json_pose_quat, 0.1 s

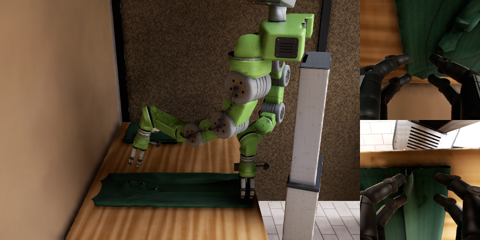R 112 -6 846, 0 0 -100, -33 94 0, 42, tips 18 -29 147, 18 29 146, -18 30 146, -18 -29 146. L 640 -2 899, 32 11 -94, -33 94 -1, 27, tips 18 21 147, 18 -22 146, -18 -21 146, -18 21 147. Base. Camera -154 1357 1731, 35 -86 -37, -93 -37 -3
{"right": {"position": [0.112, -0.006, 0.846], "rotation": [0.000, 0.168, -0.986, 0.000], "gripper": 0.042, "thumb": [0.018, -0.029, 0.147], "index": [0.018, 0.029, 0.146], "middle": [-0.018, 0.030, 0.146], "ring": [-0.018, -0.029, 0.146]}, "left": {"position": [0.640, -0.002, 0.899], "rotation": [0.170, -0.167, 0.971, 0.025], "gripper": 0.027, "thumb": [0.018, 0.021, 0.147], "index": [0.018, -0.022, 0.146], "middle": [-0.018, -0.021, 0.146], "ring": [-0.018, 0.021, 0.147]}, "base": [0.000, 0.000, 0.000]}

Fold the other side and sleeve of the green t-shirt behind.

{"right": {"rotation": [0.000, 0.168, -0.986, 0.001], "index": [0.018, 0.030, 0.146]}, "left": {"position": [0.640, -0.002, 0.900], "rotation": [0.168, -0.167, 0.971, 0.027], "middle": [-0.018, -0.022, 0.146]}}
